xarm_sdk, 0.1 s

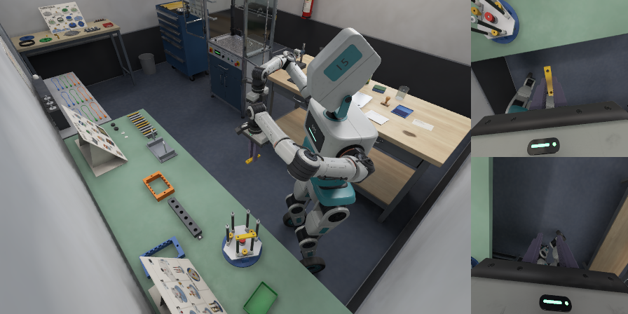R 355 -295 1111, 0 0 -100, -77 -64 0, 37. L 426 33 1120, 1 0 -100, 54 -84 0, 15. Base. Camera 600 825 1935, -8 -70 -71, -99 11 0
right.set_servo_cartesian([355.1, -295.3, 1110.6, -179.8, 0.0, -50.5])
right.set_gripper_position(244)
left.set_servo_cartesian([425.9, 32.7, 1119.7, 179.8, -0.2, 32.4])
left.set_gripper_position(98)
base.move(0.0, 0.0, 0.0)

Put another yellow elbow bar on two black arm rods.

right.set_servo_cartesian([356.7, -294.0, 1110.6, -179.8, 0.0, -50.4])
left.set_servo_cartesian([426.5, 33.6, 1119.5, 179.9, -0.1, 32.4])
left.set_gripper_position(0)
base.move(47.8, 3.1, 6.6)
